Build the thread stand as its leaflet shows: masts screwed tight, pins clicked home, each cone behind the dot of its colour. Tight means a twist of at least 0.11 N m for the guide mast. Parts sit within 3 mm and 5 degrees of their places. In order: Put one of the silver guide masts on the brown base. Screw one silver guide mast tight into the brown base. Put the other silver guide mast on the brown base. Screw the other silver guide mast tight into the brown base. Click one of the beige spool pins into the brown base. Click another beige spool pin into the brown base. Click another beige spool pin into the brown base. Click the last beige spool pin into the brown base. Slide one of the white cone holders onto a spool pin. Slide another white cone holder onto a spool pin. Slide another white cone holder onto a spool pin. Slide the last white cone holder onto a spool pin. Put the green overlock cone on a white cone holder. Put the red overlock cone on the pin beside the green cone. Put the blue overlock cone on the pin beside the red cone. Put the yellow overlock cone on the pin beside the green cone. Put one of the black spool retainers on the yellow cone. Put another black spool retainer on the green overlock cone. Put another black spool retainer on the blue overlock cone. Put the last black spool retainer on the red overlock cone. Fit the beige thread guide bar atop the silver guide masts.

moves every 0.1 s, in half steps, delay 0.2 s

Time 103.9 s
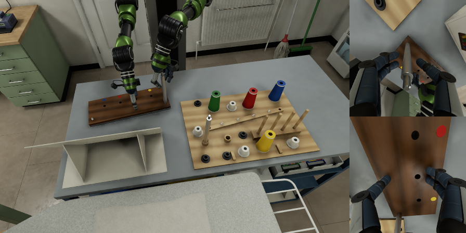C553 R443695424500600500478500598073t500455645i512545646m488545646e437619525 L482663421500600501438500421036t500527645i512474646m488474646e528610514

Li500504500
Lt500496500i500504500m500505500
Lt500496500i500504500m500505500
Li500504500m500505500
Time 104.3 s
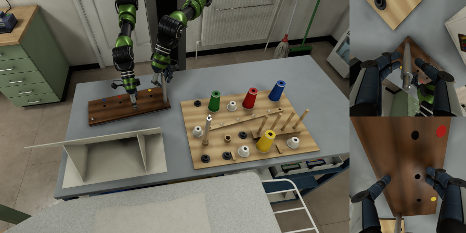C553 R443695424500600500478500598073t500455645i512545646m488545646e437619525 L482663422500600501438500421025t500522645i512479646m488480646e528610514

Lt500496500i500504500m500505500
Lt500496500i500504500m500505500
Li500504500m500505500
Lt500496500i500504500m500505500
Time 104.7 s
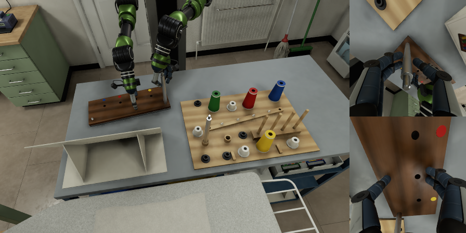C553 R443695424500600500478500598073t500455645i512545646m488545646e437619525 L482663422500600501438500421017t500518645i512483646m488485647e528610514

Lt500496500i500504500m500505500
Lt500499500i500504500m500501500
L501500502500506500500t500502500i500504500
L501500502500534500500i500505500
L501500502500566500500t500491497i500505498m500508497
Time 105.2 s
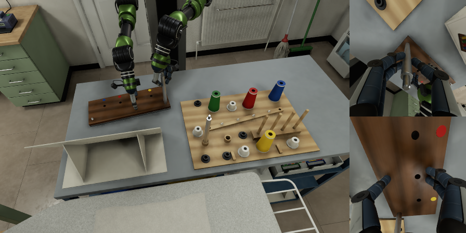C553 R443695424500600500478500598073t500455645i512545646m488545646e437619525 L482663422500600501437501422011t500516645i512488647m488488647e528610514

L501500502500592500500t500484494i500510495m500513495
L499500503500602500500
L500498504501606502500t500484493i500510495m500512495
L500498504501606502500t500483492i500513494m500512495
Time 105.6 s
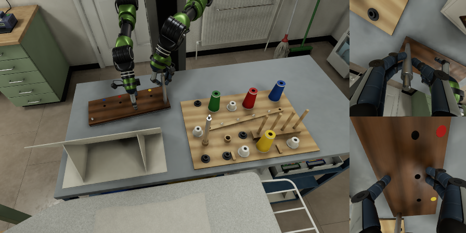C553 R443695424500600500478500598073t500455645i512545646m488546646e437619525 L482663422501600501411501455007t500514645i512489646m488491646e529608510

L502498504501608502500t500481491i500516493m500512494
L501498502501608502500t500479490i500518492m500512494
L503498503501608502500i500519491
L503498501501606502500i500520491m500508496
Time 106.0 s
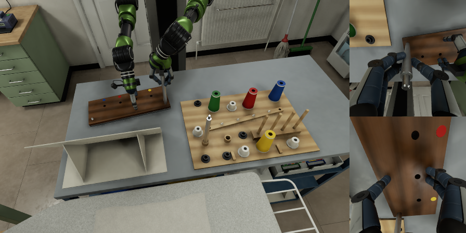C553 R443695424500600500478500598073t500455645i512545646m488545646e437619525 L482663422501600500402501522004t500513644i512487646m488496644e527604501

L503496501501606502500i500521490
L503496501503606501500i500522490m500504498
L503496501502608499500
L503496501502602499500i500523489m500501499
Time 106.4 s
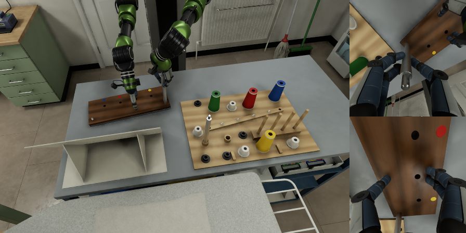C553 R443695424500600500478500598073t500455645i512545646m488545646e437619525 L482664423500600500426500568001t500512644i512486646m488500643e524596491

L503496501502574499500t500481490i500525488
Li500526488m500499501
hold
L500494500499506498500
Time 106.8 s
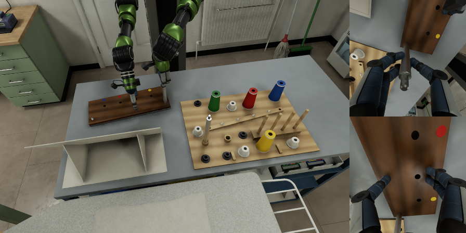C553 R443695424500600500478500598073t500455645i512545646m488545646e437619525 L482664423499600500464499593000t500511643i512485647m488502642e519588485

Li500527487m500497501
hold
hold
Lt500490496i500515495m500498501
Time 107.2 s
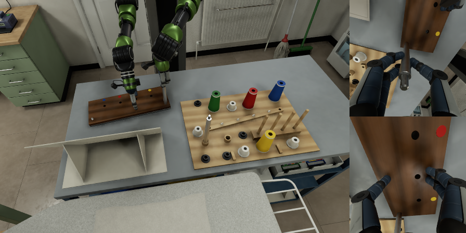C553 R443695424500600500478500598073t500455645i512545646m488545646e437619525 L482663423500600500466500594001t500511644i512484648m488502643e519588485

Lt500501500i500501500m500500501
Lt500502500i500499500m500498500
Lt500503500i500498500m500497500
Lt500503500i500497499m500495500
Lt500508500i500493499m500484502
Lt500513501i500488499m500476503
Lt500510501i500491499m500472503
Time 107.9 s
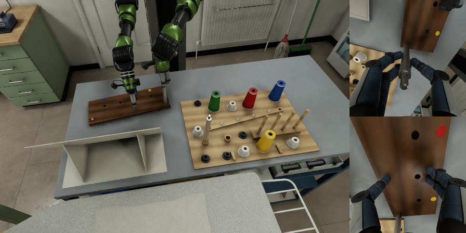C553 R443695424500600500478500598073t500455645i512545646m488545646e437619525 L482663423500600500467500594007t500515644i512481647m488501642e519587484

L499498498t500507502i500497500m500469503
Lt500503501m500484501
L501500502500484500500m500498501
L501500502500456500500m500506501
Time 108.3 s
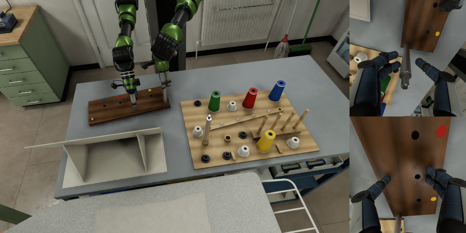C553 R443695424500600500478500598073t500455645i512545646m488546646e437619525 L482663423500600500467500594038t500526645i512472646m488470646e519587484

L500500500500430500500
L500500500500414500500
L501500502500410500500m500502500
L501500502500408500500
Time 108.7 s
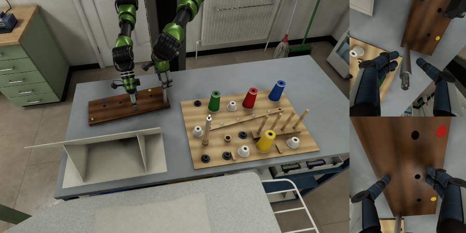C553 R443695424500600500478500598073t500455645i512545646m488545646e437619525 L482663422500600500444500583037t500527646i512473647m488473647e522592488

L501498502500424500500
L501498502501452502500
hold
hold
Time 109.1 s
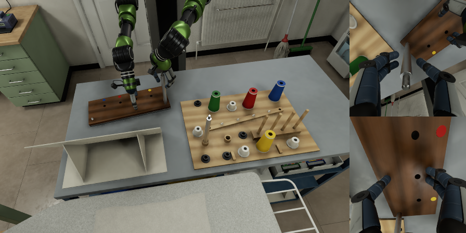C553 R443695424500600500478500598073t500455645i512545646m488545646e437619525 L482663422501600501411500545036t500527646i512473647m488474647e526599495

Lt500495500i500505500m500505500
hold
Lt500495500i500505500m500505500
Lt500495500i500505500m500505500
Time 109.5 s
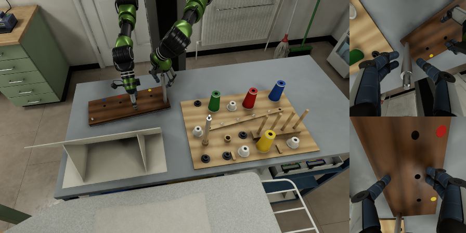C553 R443695424500600500478500598073t500455645i512545646m488545646e437619525 L482663422500600501409500542030t500524646i512477647m488477647e526600496

Lt500495500i500505500m500505500
Lt500495500i500505500m500505500
Lt500495500i500505500m500505500
Lt500495500i500505500m500505500
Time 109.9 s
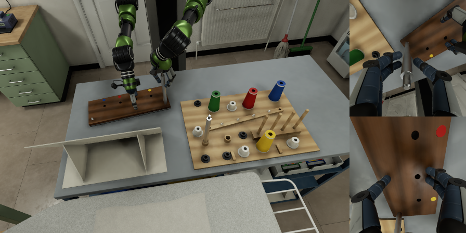C553 R443695424500600500478500598073t500455645i512545646m488545646e437619525 L482663422500600501410500543019t500518646i512482647m488482647e526600496

Lt500495500i500505500m500505500
Lt500499500i500506500m500505500
L501500502500508500500i500500499m500505500
L501500502500522500500i500500499m500505500
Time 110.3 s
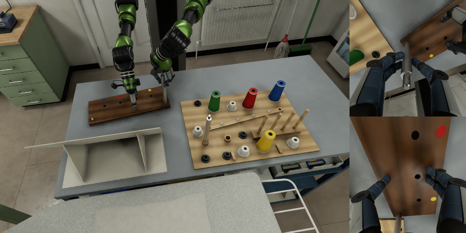C553 R443695424500600500478500598073t500455645i512545646m488545646e437619525 L482663422500600501410500543011t500514646i512485647m488487647e526600496

L501500502500534500500m500506500
L501498502500542500500t500493497i500506498m500504498
L501498502500544500500t500485493i500513495m500509495
L499498503500546500500t500480490i500518493m500513493
